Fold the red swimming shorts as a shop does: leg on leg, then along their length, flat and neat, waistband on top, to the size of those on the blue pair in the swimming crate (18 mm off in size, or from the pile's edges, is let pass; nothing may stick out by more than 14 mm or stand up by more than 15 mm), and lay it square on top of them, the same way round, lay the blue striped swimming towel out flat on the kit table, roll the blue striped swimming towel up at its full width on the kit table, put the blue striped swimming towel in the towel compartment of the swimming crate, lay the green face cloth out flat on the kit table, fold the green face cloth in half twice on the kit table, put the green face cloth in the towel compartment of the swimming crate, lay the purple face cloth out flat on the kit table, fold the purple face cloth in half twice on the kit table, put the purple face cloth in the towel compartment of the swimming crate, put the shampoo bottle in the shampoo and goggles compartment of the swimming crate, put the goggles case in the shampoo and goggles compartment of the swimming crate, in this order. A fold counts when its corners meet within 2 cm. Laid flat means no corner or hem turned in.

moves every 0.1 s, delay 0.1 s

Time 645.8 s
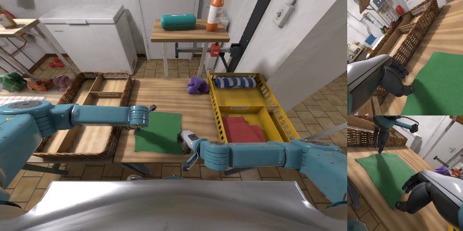C557 R508626294479598494470500595037t515521624i521574625m504573625e600582273 L447628318503600499592497461033t515477624i521429625m504430625e402562291 E500557

R492484505502488496500 L502483504499513497500
R489489505503486496500t500501500m500499500e493488519 L503487505501516500500
R486492505503485497500 L504489506501518501500
R483493506502486497500 L504491507501518501500
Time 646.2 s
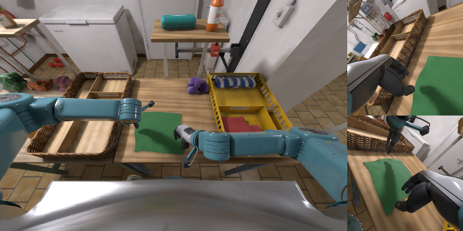C557 R505619296486599494454499589036t515521624i521572625m504572625e597577281 L448621319507600497583493445033t515477624i521429625m504429625e397556291 E500557

R479493505502485497500 L503491508501518501500
R476494506502485497500 L504491509501518500500
R474495506503485497500 L504491510501518500500e493487499
R474495505503485497500 L504492510502518501500e493487499
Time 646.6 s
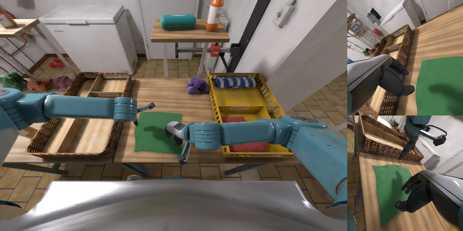C557 R497616299492600495436499576035t516522624i521572625m504571625e590574289 L450617323505600496565494425033t515477624i521429625m504429625e394552291 E500557

R473496504503485498500 L505493510502518501500e493489498
R473497504502486498500i500499500 L504494510502518500500e491490496
R474498504502486497500 L504494510501518500500
R476498504502485497500 L503495510501518501500
